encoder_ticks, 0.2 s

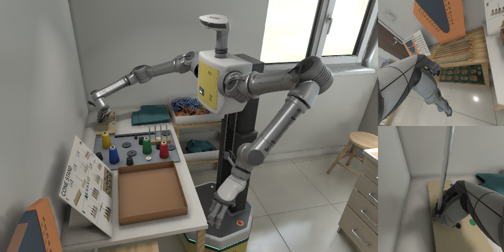R joints 48 55 -60 52 -142 84 -25, 639 -618 41, 35 -30 -88, -67 -75 -1, 19, tips 15 30 134, 26 66 136, 6 65 135, -11 45 63. L joints 35 121 -78 111 -113 15 -124, 378 618 214, 0 0 -100, -92 -40 0, 104, tips 9 10 133, 25 -112 135, 6 -113 135, -11 -113 131. Torso joints 771. Base. Camera 783 1188 948, -37 -79 -49, -91 41 2
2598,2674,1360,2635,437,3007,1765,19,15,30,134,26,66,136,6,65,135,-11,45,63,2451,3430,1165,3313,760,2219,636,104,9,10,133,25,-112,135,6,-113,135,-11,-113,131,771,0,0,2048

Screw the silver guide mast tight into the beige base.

2650,2582,1383,2439,443,3066,1799,4,16,49,129,24,55,132,6,59,132,-11,45,61,2451,3430,1164,3313,760,2218,636,104,9,10,133,25,-112,135,6,-113,135,-11,-113,131,771,0,0,2048
